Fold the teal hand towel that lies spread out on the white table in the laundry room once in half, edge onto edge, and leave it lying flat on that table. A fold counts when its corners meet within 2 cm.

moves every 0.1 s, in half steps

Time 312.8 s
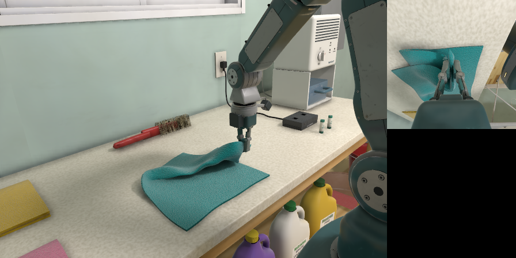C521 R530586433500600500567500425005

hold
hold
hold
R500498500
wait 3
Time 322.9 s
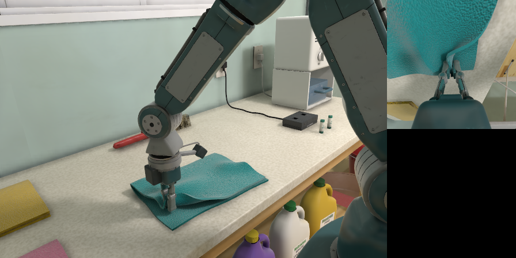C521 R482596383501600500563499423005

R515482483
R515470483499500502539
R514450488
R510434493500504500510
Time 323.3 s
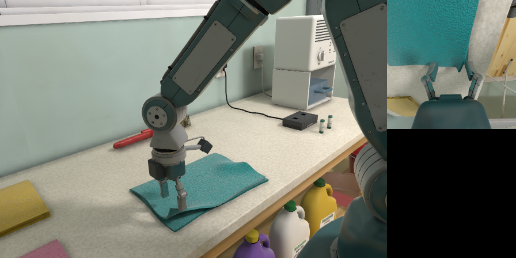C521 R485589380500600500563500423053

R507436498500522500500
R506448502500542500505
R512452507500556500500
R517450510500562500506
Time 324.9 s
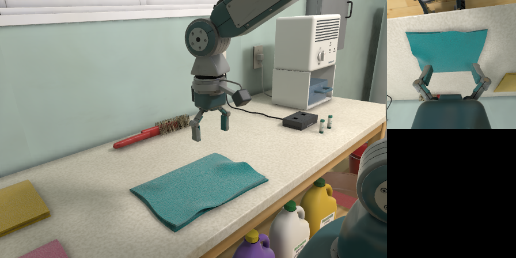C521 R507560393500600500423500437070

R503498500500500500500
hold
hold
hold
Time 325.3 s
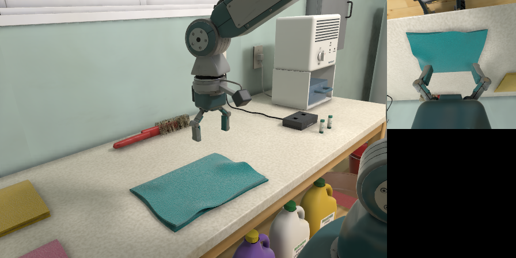C521 R507560393500600500423500437070

hold
hold
hold
hold
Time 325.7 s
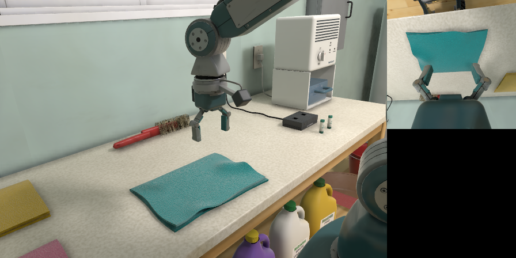C521 R507560393500600500423500437070

done
